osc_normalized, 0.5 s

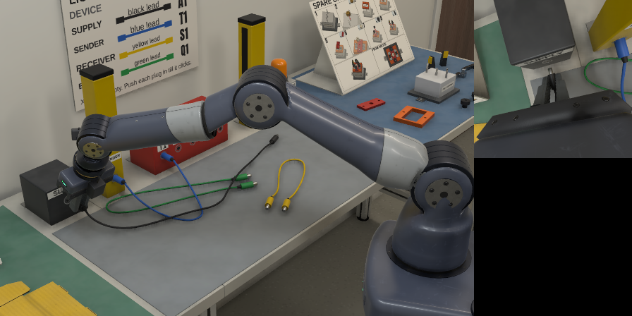R 802 29 854, 40 -21 -89, -48 -88 -1, 14. Base. Camera 147 1142 1660, 23 -84 -49, -97 -25 -1

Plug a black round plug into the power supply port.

[0.052, -0.031, 0.000, 0.000, 0.000, 0.000, 0.99, 0.000, 0.000, 0.000]
